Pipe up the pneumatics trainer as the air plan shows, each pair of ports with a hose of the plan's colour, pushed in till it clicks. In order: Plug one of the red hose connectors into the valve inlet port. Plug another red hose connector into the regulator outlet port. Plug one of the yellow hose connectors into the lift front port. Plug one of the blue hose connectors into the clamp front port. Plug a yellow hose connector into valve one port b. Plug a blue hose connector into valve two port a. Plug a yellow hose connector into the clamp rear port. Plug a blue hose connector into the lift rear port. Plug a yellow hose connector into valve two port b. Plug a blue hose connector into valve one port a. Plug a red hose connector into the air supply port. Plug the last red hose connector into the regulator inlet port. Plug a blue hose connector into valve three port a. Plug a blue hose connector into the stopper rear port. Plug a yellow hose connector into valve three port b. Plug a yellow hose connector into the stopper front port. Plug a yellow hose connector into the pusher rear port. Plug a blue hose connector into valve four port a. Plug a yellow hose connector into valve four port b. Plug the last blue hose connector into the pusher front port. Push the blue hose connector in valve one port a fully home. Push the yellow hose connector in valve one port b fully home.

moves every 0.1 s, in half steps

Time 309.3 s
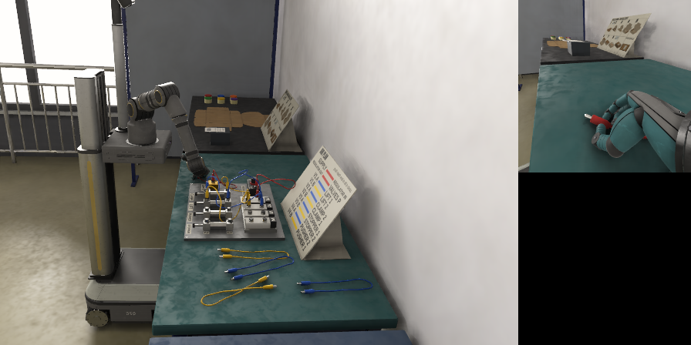C523 R440709719456578544571500571001t515528590i516547591m505536557e411607699

Rm500500497
Ri501492496
Rm500500497
hold
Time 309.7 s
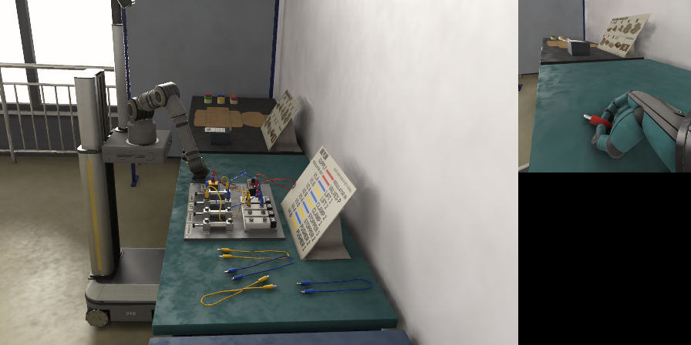C523 R440709719456578544571500571001t515528590i516547591m505536554e411607699

Rm500501498
R500498500497500499500
R506482498493504494500
R512462497488508488500
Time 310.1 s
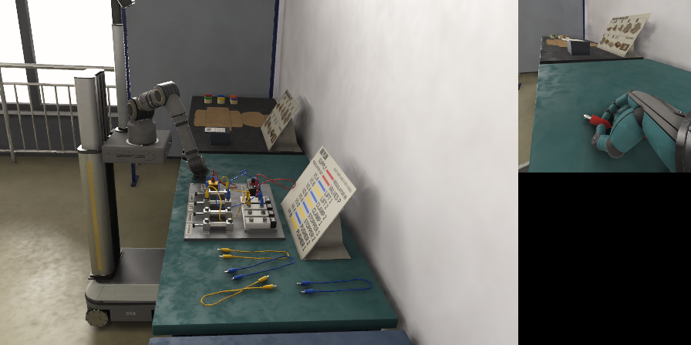C523 R440708718457580543571501570002t515528590i516547591m505537553e411606699

R519450494481516480500
R525450492473522477500
R530452489467526473500
R536456487465528474500
